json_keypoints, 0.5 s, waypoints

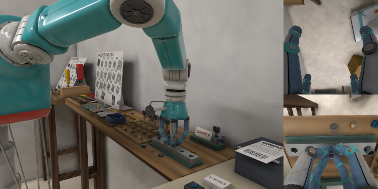R 324 -509 34, 0 2 -100, 89 45 1, 7, tips 0 -9 123, 11 0 122, 0 11 124, -10 0 123. L 269 502 238, 0 0 -100, 42 -91 0, 126, tips 0 73 123, 73 0 123, 0 -73 123, -73 0 123. Base. Camera -240 -864 294, 75 64 -18, 65 -76 0
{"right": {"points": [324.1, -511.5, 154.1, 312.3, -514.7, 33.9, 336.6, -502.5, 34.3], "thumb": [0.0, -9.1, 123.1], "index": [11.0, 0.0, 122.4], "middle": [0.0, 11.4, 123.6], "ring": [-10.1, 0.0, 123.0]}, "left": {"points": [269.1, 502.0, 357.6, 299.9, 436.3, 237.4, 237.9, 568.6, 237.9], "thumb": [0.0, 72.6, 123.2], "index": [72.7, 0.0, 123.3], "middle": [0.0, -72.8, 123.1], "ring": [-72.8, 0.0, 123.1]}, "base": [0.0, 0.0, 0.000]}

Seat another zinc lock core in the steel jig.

{"right": {"points": [324.6, -511.5, 149.4, 315.9, -513.1, 29.3, 333.8, -504.1, 29.6], "thumb": [0.0, -4.2, 121.1], "index": [5.0, 1.0, 119.4], "middle": [0.0, 2.3, 119.5], "ring": [-3.1, 1.0, 119.0]}, "left": {"points": [269.1, 502.0, 357.6, 299.8, 436.2, 237.3, 237.8, 568.5, 237.9], "thumb": [0.0, 72.7, 123.1], "index": [72.4, 0.0, 122.7]}}
